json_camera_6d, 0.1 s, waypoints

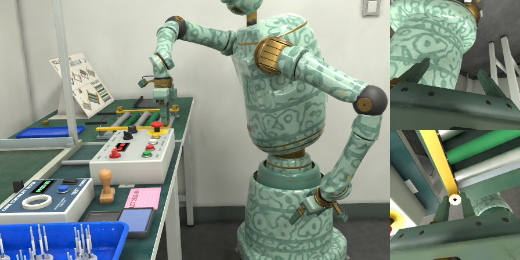R -105 -35 1498, 4 97 26, 20 -26 95, 26. L 388 303 1465, -26 62 74, -88 17 -45, 110. Base. Camera 1165, -4 -97 -25
{"right": {"position": [-0.105, -0.035, 1.498], "rotation": [-0.980, -0.008, 0.201, 0.196, -0.259, 0.946], "gripper": 0.026}, "left": {"position": [0.388, 0.303, 1.465], "rotation": [0.404, 0.767, -0.499, -0.876, 0.166, -0.454], "gripper": 0.110}, "base": [0.000, 0.000, 0.000]}

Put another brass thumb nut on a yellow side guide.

{"right": {"position": [-0.106, -0.033, 1.498], "rotation": [-0.962, -0.027, 0.272, 0.270, -0.257, 0.928], "gripper": 0.017}, "left": {"position": [0.387, 0.303, 1.464], "rotation": [0.404, 0.766, -0.499, -0.876, 0.167, -0.453], "gripper": 0.110}, "base": [0.000, 0.000, 0.000]}
